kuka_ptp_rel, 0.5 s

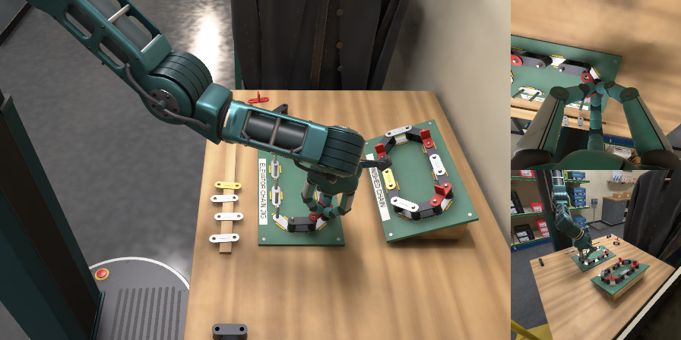R joints 23 40 46 44 -90 91, 566 -111 76, -4 8 -100, -40 -92 -6, 1, tips 0 -10 152, 7 4 152, -7 4 152. Torso joints 805. Base. Camera 398 -681 752, 4 71 -70, 100 -5 1

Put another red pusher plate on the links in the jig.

PTP_REL {A1 -0.71, A2 -0.04, A3 -0.53, A4 -0.16, A5 0.37, A6 -0.25}
GRIP(0.0)
SET_middle({middle_x 0.0, middle_y 0.0, middle_z 1.0})
